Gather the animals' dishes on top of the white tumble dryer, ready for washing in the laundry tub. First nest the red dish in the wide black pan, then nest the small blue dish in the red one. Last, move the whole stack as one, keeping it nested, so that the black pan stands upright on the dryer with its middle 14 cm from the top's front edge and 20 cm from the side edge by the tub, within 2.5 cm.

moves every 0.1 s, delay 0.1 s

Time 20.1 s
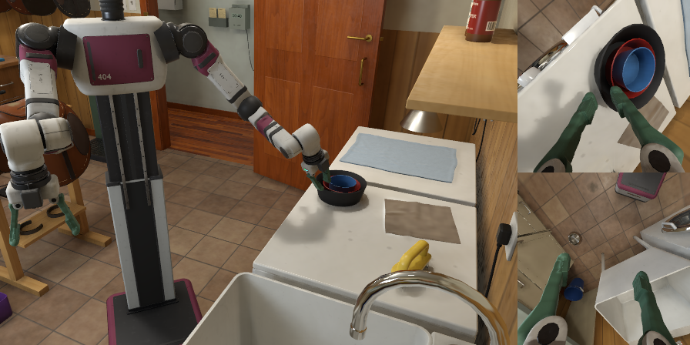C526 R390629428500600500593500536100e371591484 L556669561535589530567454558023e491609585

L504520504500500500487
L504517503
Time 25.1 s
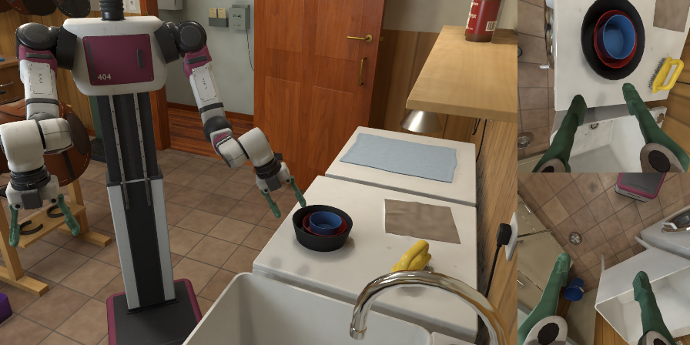C526 R390629428500600500593500536100e371591484 L523652496546589501589454501060e469614548

hold
hold
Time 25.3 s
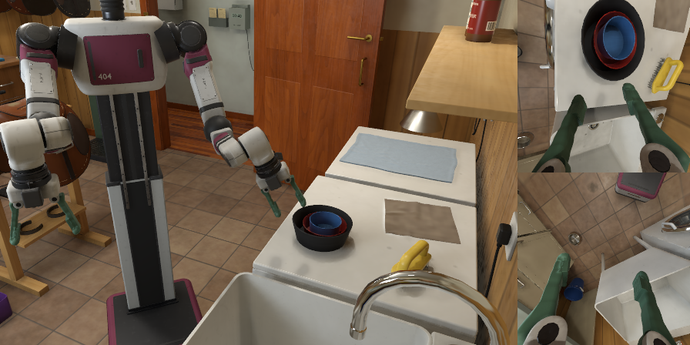C526 R390629429500600500593500536100e371591484 L523652496546589500589454502060e469614548

hold
hold
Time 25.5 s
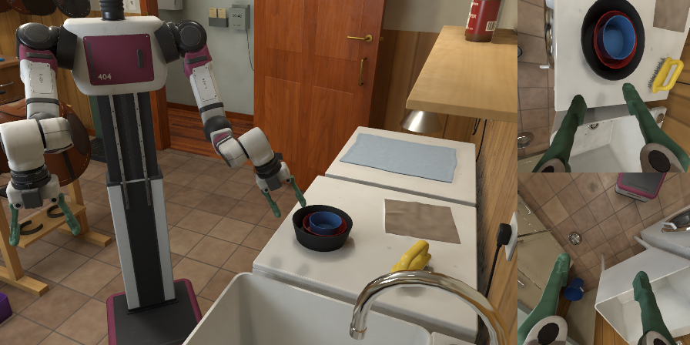C526 R390629428500600500593500536100e371591484 L523652496546589501589454501060e469614548

hold
hold
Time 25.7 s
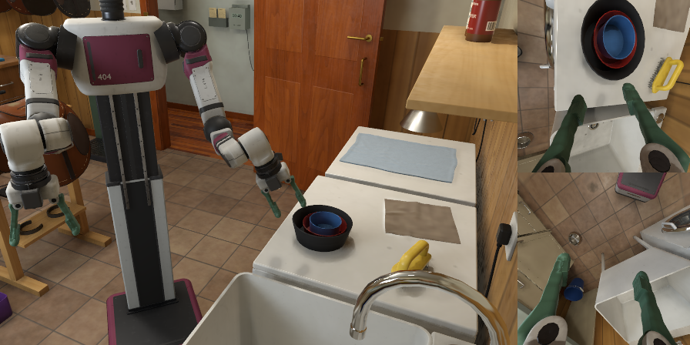C526 R390629428500600500593500536100e371591484 L523652496546589501589454501060e469614548

hold
hold
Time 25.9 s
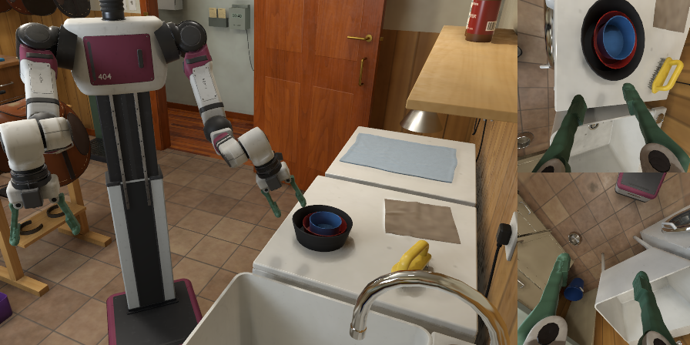C526 R390629428500600500593500536100e371591484 L523652496546589500589454502060e469614548

hold
hold
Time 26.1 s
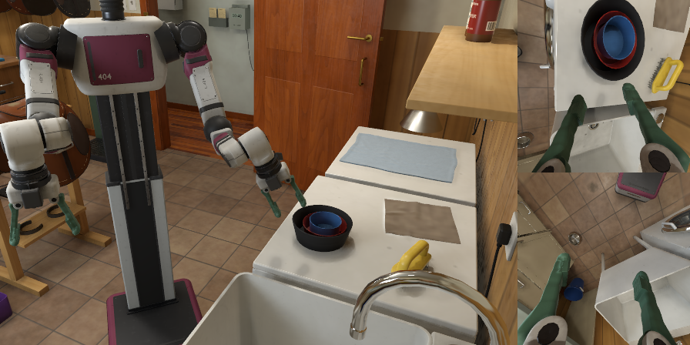C526 R390629428500600500593500536100e371591484 L523652496546589501589454501060e469614548

hold
hold
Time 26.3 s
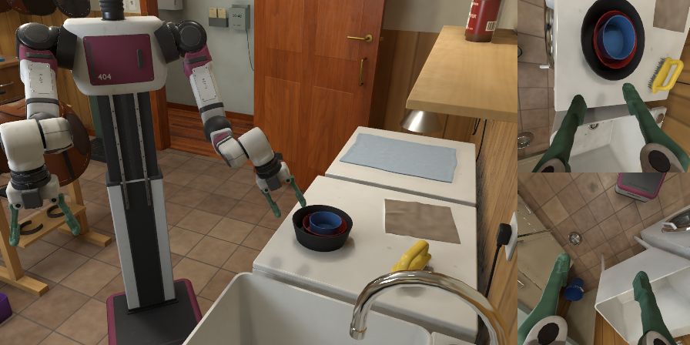C526 R390629428500600500593500536100e371591484 L523652496546589501589454501060e469614548

hold
hold
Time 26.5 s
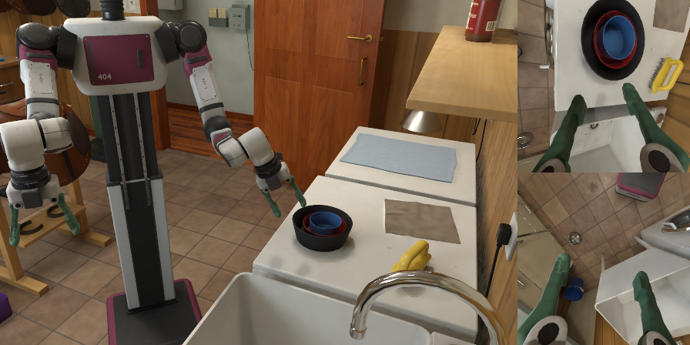C526 R390629428500600500593500536100e371591484 L523652496546589500589454501060e469614548

hold
hold
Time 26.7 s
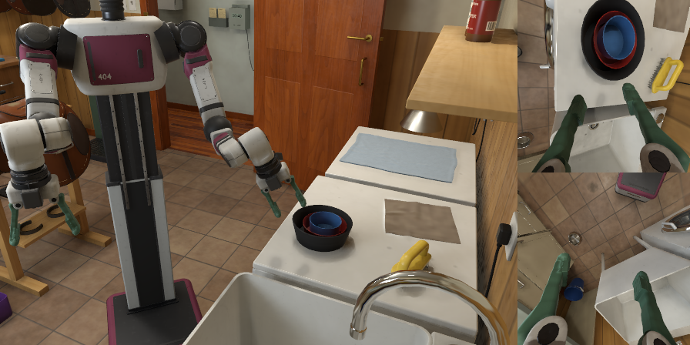C526 R390629428500600500593500536100e371591484 L523652496546589500589454501060e469614548

done
